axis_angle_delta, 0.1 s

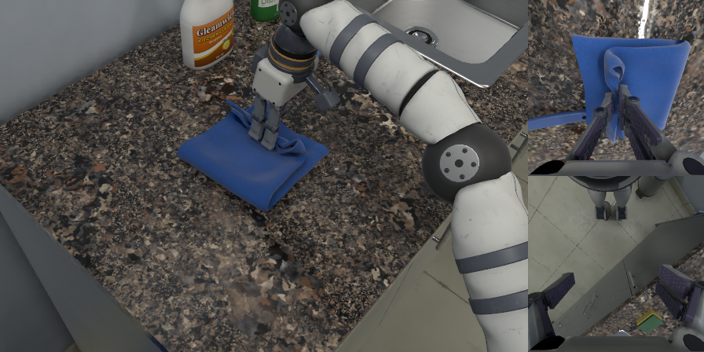R 278 39 1087, 0 0 -100, 0 100 0, 120. L 517 476 950, 1 15 -99, -75 65 9, 8. Camera -62 544 1578, 61 -7 -79, -5 -100 5

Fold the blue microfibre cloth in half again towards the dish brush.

right position: 0.0 0.0 0.0
left position: 0.2 -0.1 -0.4; rotation: -0.90 -0.24 -0.37 0.1; gripper: 0.7
